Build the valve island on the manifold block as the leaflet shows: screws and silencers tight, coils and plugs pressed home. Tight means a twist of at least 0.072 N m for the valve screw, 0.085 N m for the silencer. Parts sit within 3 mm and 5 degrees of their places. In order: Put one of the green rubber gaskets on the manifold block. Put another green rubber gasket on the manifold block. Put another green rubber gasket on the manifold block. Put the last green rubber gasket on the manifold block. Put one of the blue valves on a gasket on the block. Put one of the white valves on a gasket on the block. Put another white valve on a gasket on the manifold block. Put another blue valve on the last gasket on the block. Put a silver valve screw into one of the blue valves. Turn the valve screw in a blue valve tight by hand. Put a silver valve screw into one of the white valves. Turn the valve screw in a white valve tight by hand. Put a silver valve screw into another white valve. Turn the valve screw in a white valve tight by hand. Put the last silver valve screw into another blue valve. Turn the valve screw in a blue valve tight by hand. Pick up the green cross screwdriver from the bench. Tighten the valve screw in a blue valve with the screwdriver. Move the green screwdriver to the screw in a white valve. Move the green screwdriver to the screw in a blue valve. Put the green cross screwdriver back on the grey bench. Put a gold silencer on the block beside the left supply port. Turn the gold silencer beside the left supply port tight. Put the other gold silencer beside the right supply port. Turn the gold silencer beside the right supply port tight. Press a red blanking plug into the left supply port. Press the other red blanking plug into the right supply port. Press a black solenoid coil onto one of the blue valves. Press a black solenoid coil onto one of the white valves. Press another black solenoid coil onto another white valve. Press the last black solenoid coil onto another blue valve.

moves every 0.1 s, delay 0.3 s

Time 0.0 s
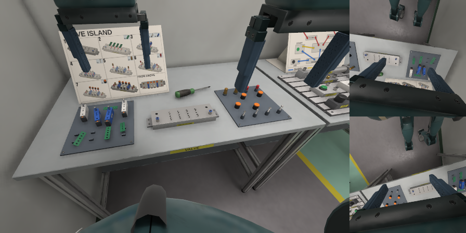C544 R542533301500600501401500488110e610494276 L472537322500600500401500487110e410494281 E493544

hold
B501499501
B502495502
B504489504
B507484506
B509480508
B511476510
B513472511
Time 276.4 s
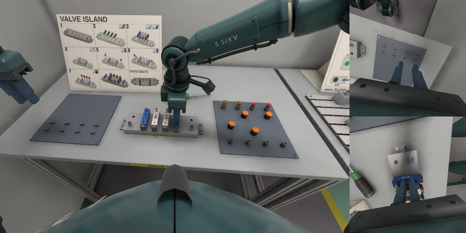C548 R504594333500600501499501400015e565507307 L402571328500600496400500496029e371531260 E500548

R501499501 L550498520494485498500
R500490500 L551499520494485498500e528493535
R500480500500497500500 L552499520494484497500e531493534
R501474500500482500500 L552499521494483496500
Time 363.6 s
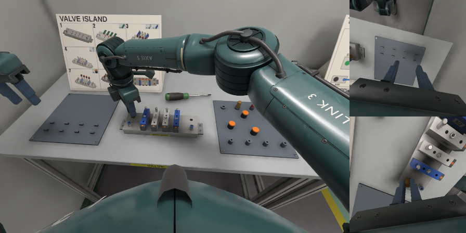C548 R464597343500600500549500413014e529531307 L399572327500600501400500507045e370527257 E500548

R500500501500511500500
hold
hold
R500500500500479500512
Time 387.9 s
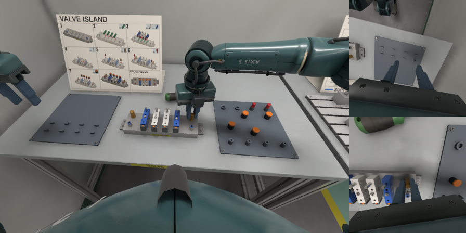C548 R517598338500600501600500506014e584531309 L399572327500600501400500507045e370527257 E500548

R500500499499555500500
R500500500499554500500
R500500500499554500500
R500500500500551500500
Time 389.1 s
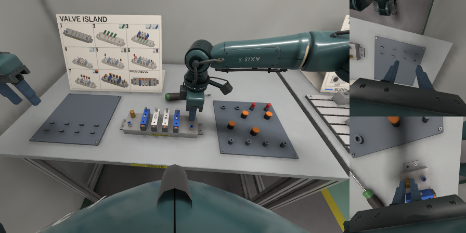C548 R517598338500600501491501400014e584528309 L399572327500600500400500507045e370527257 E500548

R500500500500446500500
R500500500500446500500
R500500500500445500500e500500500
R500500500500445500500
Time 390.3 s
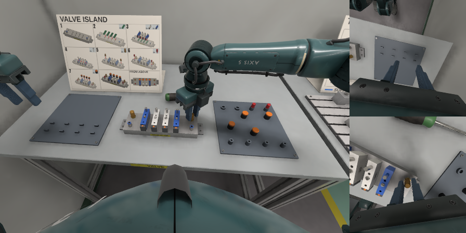C548 R518598338501600501574499567021e584532309 L399573327500600500400500507045e370527257 E500548

R500500500500445500500
R500500500500445500500
R500500500500446500500
R500500500499446500500e500500500
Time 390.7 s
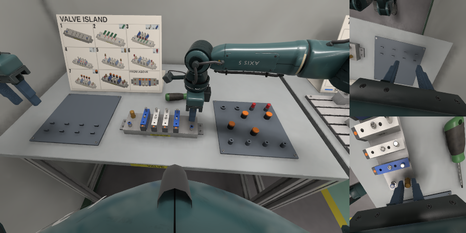C548 R518598338501600501501499600021e585533309 L399573327500600500400500507045e370527257 E500548

R500500500499445500500
R500500500500445500500
R500500500500445500500
R500500500500445500500
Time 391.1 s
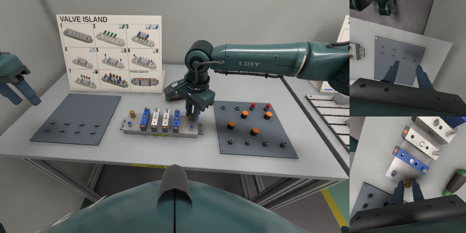C548 R518598338500600501427500568021e585534309 L399573327500600501400500507045e370527257 E500548

R500500500500446500500e500500500
R500500500500446500500
R500500500500445500500
R500500500500449500500
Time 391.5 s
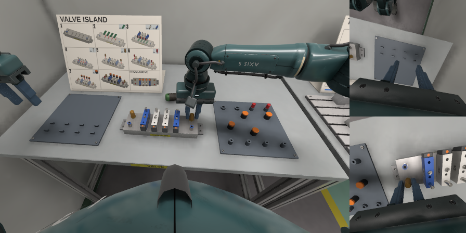C548 R517598338500600501400501492021e585535309 L399573327500600500400500507045e370527257 E500548

R500500500500468500500
hold
hold
R500500500500500500487
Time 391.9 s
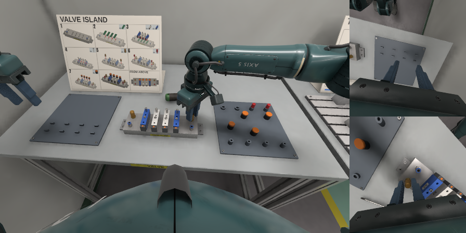C548 R518598338501600501437501423021e585535309 L399573327500600500400500507045e370527257 E500548

hold
R500501500
hold
R500501500500504500500
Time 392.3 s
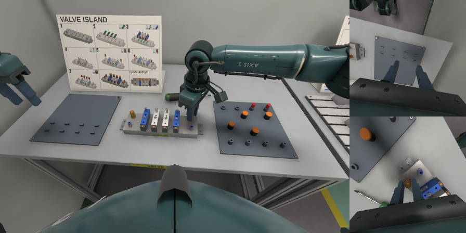C548 R518598338501600501445501417016e585535309 L399573327500600500400500507045e370527257 E500548

R500501500500523500500e499496500
R500501500500544500500
R500501500500553500500
R500501500500555500500
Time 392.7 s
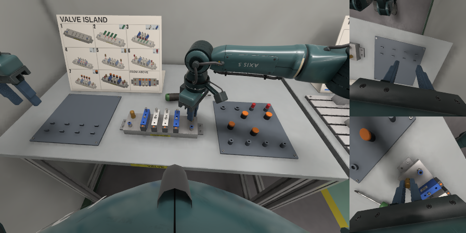C548 R517598338501600501443501418014e585535309 L399573327500600501400500507045e370527257 E500548

R500501501500555500500
R500501501500554500500
R501501501500555500500
R501501501500555500500
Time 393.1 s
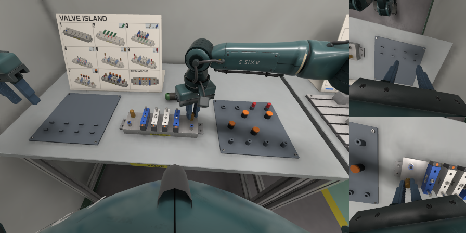C548 R517597338500600501403501477014e585533309 L399572327500600501400500507045e370527257 E500548

R501501501500555500500
R501501501500555500500e500496500
R501501500500554500500
R501501500500555500500
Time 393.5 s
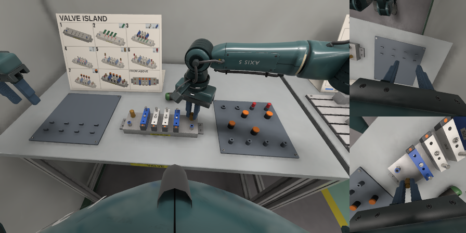C548 R517597338500600501417500556014e585533309 L399572327500600501400500507045e370527257 E500548

R501501500500555500500
R501500500500555500500
R501500500500554500500
R501500500500555500500e499496500
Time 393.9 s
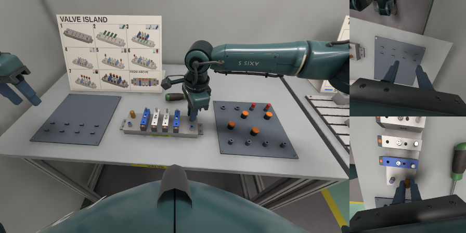C548 R517598338500600501485499599014e585533309 L399573327500600500400500507045e370527257 E500548

R501500500500555500500
R501500500500554500500
R501500499500554500500
R501500499499555500500
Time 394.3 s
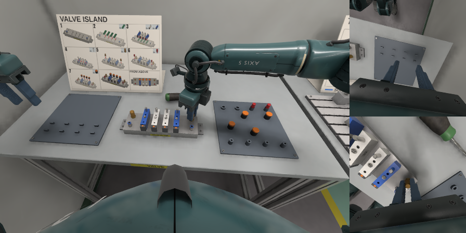C548 R517598338500600501563499577014e585532309 L399572327500600500400500507045e370527257 E500548

R501500499499555500500
R501500499500555500500e499495500
R501500499500555500500
R500500499499554500500
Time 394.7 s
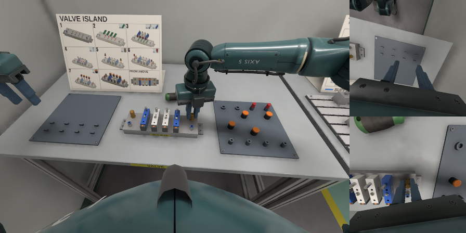C548 R517598338500600501600500506014e584531309 L399572327500600500400500507045e370527257 E500548

R500500499499555500500
R500500500500555500500
R500500500500554500500
R500500500500551500500
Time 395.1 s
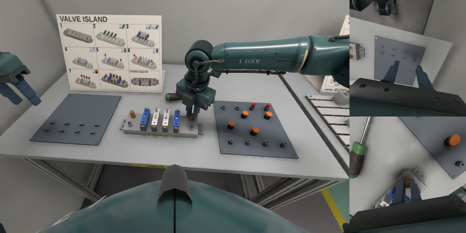C548 R517598338500600501572500431014e584530309 L399572327500600500400500507045e370527257 E500548

R500500500500531500500e498494500
R500500500500511500500
hold
hold
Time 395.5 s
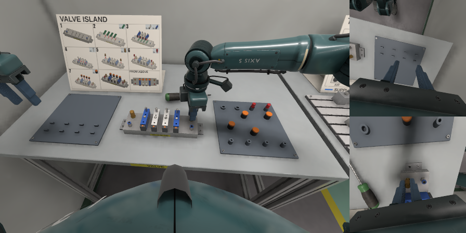C548 R517598338500600501500501400014e584529309 L399572327500600500400500507045e370527257 E500548

R500500500500477500510
R500500500500454500507
R500500500500445500500
R500500500500445500500
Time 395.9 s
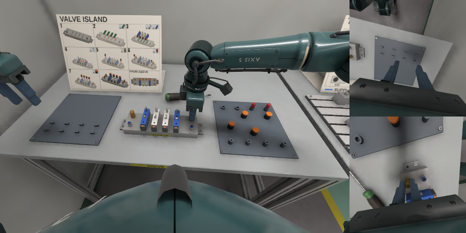C548 R517598338500600501490501401014e584528309 L399572327500600500400500507045e370527257 E500548

R500500500500446500500
R500500500500446500500
R500500500500445500500
R500500500500445500500
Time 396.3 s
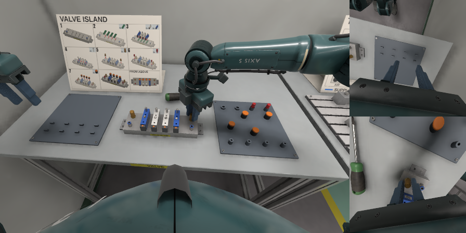C548 R517598338500600501561500421021e584530309 L399572327500600500400500507045e370527257 E500548

R500500500500445500500e500500500
R500500500500446500500
R500500500500445500500
R500501500500445500500
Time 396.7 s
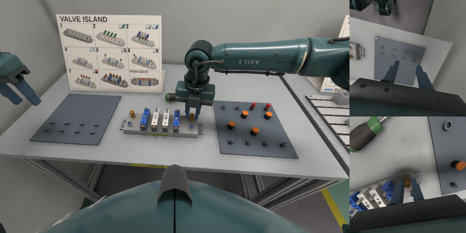C548 R517598338500600501600500491021e584532309 L399572327500600500400500507045e370527257 E500548

R500500500500446500500
R500500500500446500500
R500500500500445500500e500500500
R500500500500445500500
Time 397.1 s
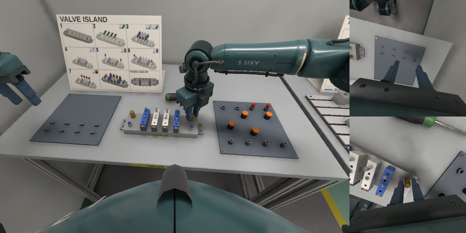C548 R518598338501600501574499568021e584532309 L399573327500600500400500507045e370527257 E500548

R500500500500445500500
R500500500500446500500
R500500500500446500500
R500500500500445500500e500500500
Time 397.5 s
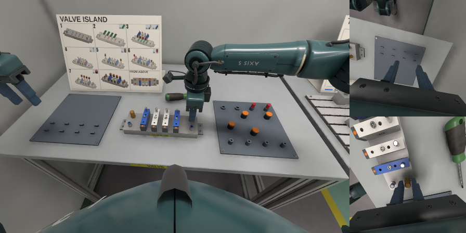C548 R518598338501600501500499600021e585533309 L399573327500600500400500507045e370527257 E500548

R500500500500445500500
R500500500500445500500
R500500500500446500500
R500500500500445500500
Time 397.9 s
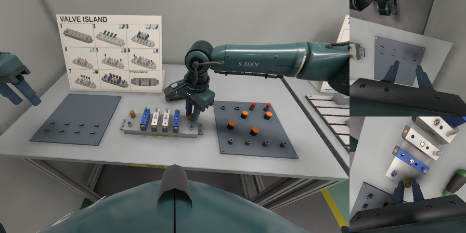C548 R517598338501600501427500568021e585534309 L399573327500600500400500507045e370527257 E500548

R500500500500445500500
R500500500500446500500e500498500
R500500500500446500500
R500500500500449500500
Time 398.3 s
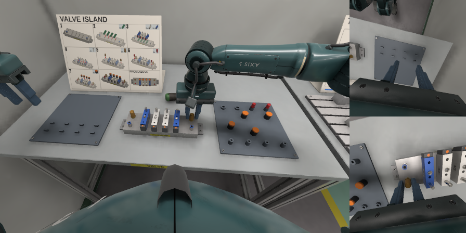C548 R517598338500600501400500492021e585535309 L399572327500600500400500507045e370527257 E500548

R500500500500468500500
R500500500500489500500
hold
R500500500500500499487
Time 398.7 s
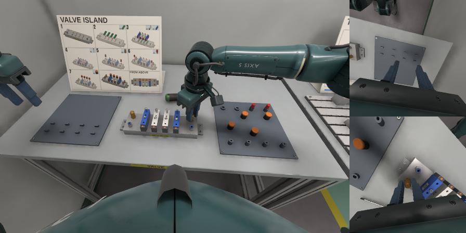C548 R517599338500600501437500423021e585535309 L399573327500600500400500507045e370527257 E500548

hold
R500501500500500500500
hold
R500501500500504500500
